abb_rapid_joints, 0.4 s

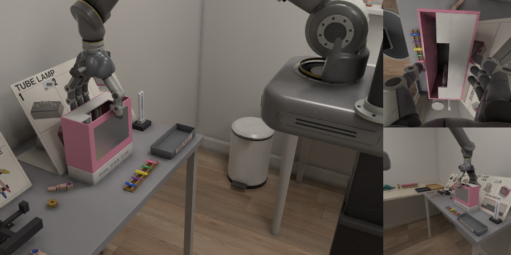R joints -5 52 -5 86 -7 50 -14, 682 18 204, 0 0 -100, 100 -2 0, 115, tips 0 -70 176, 30 68 178, 0 68 178, -30 68 178. Torso joints 930. Camera -40 930 765, 36 -80 -48, -90 -43 4
MoveAbsJ [-5.2,51.9,-5.1,85.7,-7.5,49.9,-14.2], vmax, fine, tool0;
g_MoveTo 114.8;
Set_thumb [0.0,-70.3,176.1];
Set_index [30.3,67.8,178.1];
Set_middle [0.0,67.8,178.1];
Set_ring [-30.3,67.8,178.1];
Set_torso [930.2];

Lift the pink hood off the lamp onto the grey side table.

MoveAbsJ [-5.1,53.1,-4.9,85.6,-7.0,48.4,-13.9], vmax, fine, tool0;
g_MoveTo 115.7;
Set_thumb [0.0,-70.5,176.0];
Set_index [30.3,67.7,177.8];
Set_middle [0.0,67.7,177.8];
Set_ring [-30.3,67.7,177.8];
